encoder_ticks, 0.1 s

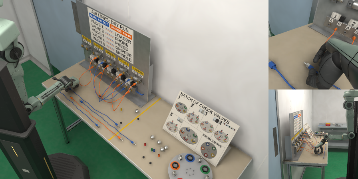R joints 23 -14 105 25 -58 -10, 480 -45 14, 8 33 -94, 97 -24 0, 11, tips 22 35 129, 23 78 131, 8 53 89, -13 48 80. Torso joints 792. Base. Camera -844 -903 1464, 69 18 -70, 25 -97 0
2308,1888,3247,2338,1393,1935,11,22,35,129,23,78,131,8,53,89,-13,48,80,792,0,0,2048

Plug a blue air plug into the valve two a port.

2307,1888,3225,2344,1414,1926,11,22,35,129,23,78,131,8,53,89,-13,48,80,792,0,0,2048
